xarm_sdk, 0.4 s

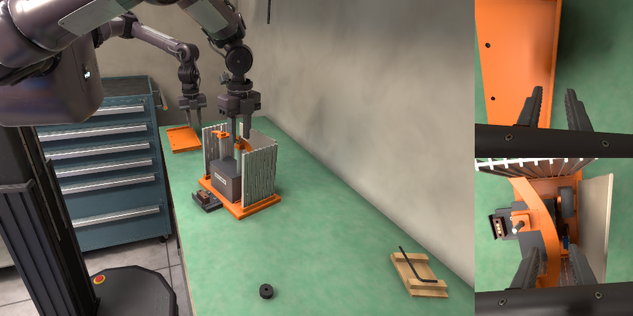R 506 -48 1007, 0 0 -100, 90 43 0, 36. L 390 377 892, 5 1 -100, 99 15 5, 28. Base. Camera 373 -787 1329, 15 87 -46, 99 -17 0
right.set_servo_cartesian([505.7, -47.9, 1006.6, 179.9, 0.3, 115.3])
right.set_gripper_position(281)
left.set_servo_cartesian([389.9, 376.8, 891.6, 176.9, 0.0, 98.5])
left.set_gripper_position(219)
base.move(0.0, 0.0, 0.0)

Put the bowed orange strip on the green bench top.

right.set_servo_cartesian([505.9, -47.9, 1005.9, 179.9, 0.4, 115.3])
right.set_gripper_position(57)
left.set_servo_cartesian([390.1, 376.4, 891.5, 176.9, 0.0, 98.5])
base.move(-0.1, 0.0, 0.0)
